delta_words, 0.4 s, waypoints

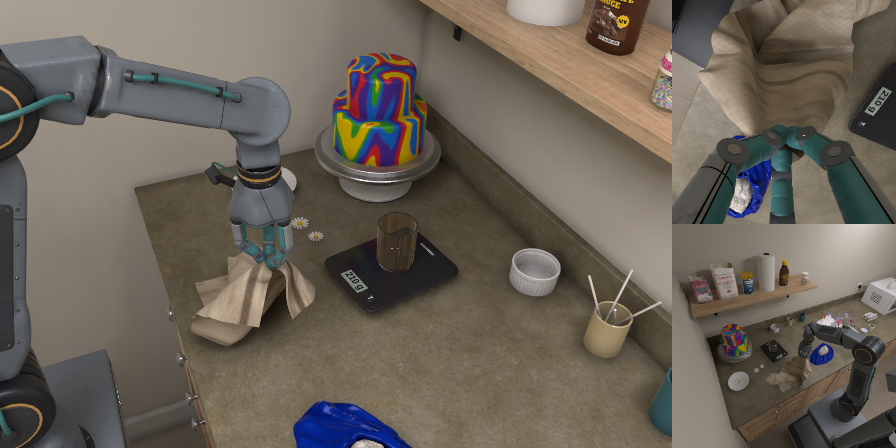R -101 635 716, -1 100 4, 90 -1 44, 0, tips 0 -4 148, 3 6 149, -11 4 147. Camera 844, 1 62 78, 100 -1 0

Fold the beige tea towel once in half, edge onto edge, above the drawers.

R right 15 down 13 near 35 tipaway 2 ccw 14 open 40t500529480i467477467m532484474
